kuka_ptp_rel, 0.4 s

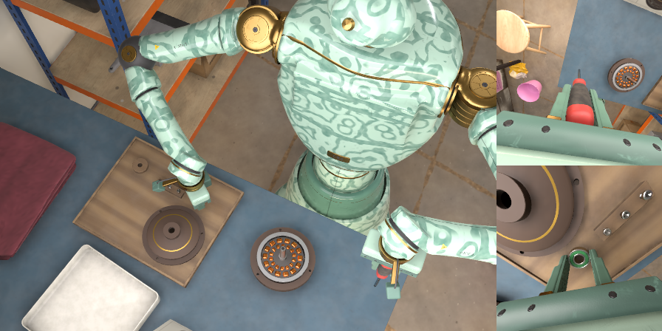R joints 55 67 -83 118 85 -84 -61, 345 -316 32, 0 0 -100, -64 -76 0, 34. L joints 94 42 -71 111 146 -136 -60, 432 185 322, 0 0 -100, 0 -100 0, 29. Torso joints 363. Base. Camera 855 114 1545, -39 -20 -90, -40 92 -4

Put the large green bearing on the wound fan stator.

R: PTP_REL {A1 1.25, A2 0.40, A3 0.39, A4 1.55, A5 1.78, A6 -1.97, A7 1.32}
R: GRIP(0.0)
L: GRIP(18.7)
